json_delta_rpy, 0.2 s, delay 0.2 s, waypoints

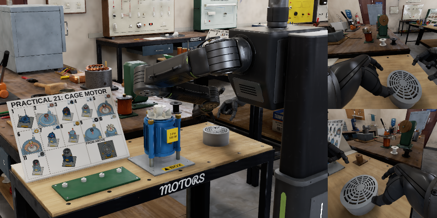R 496 -215 859, -16 60 -78, 97 25 0, 35, tips 13 7 105, 13 72 106, 6 37 62, -8 34 55, -18 32 50. L 462 -76 886, 15 -59 -79, -97 -25 0, 35, tips 13 -7 105, 13 -72 106, 5 -36 62, -9 -34 55, -18 -33 50. Base. Camera -845 1056 1412, 79 -55 -27, -57 -82 -1

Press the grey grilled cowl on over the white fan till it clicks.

{"right": {"position": {"x": 0.0, "y": -0.2, "z": -22.2}, "rotation": {"roll": -0.1, "pitch": 0.0, "yaw": 0.0}, "grip": 0.42, "thumb": {"thumb_x": 0.1, "thumb_y": 0.2, "thumb_z": 0.0}, "index": {"index_x": 0.0, "index_y": -1.9, "index_z": 0.0}, "middle": {"middle_x": 0.0, "middle_y": 0.0, "middle_z": 0.8}, "ring": {"ring_x": 0.0, "ring_y": 0.0, "ring_z": 0.5}, "little": {"little_x": 0.1, "little_y": 0.0, "little_z": -0.2}}, "left": {"position": {"x": -0.9, "y": 0.6, "z": -47.7}, "rotation": {"roll": -0.4, "pitch": 0.0, "yaw": 0.6}, "grip": 0.42, "thumb": {"thumb_x": -0.1, "thumb_y": -0.6, "thumb_z": -0.4}, "index": {"index_x": 0.0, "index_y": 0.5, "index_z": -0.4}, "middle": {"middle_x": -1.0, "middle_y": -0.1, "middle_z": -0.1}, "ring": {"ring_x": 1.0, "ring_y": 0.0, "ring_z": 0.0}, "little": {"little_x": 0.1, "little_y": 0.1, "little_z": -0.4}}, "base": {"forward": -0.1, "left": 0.2, "turn_left": 0.0}}
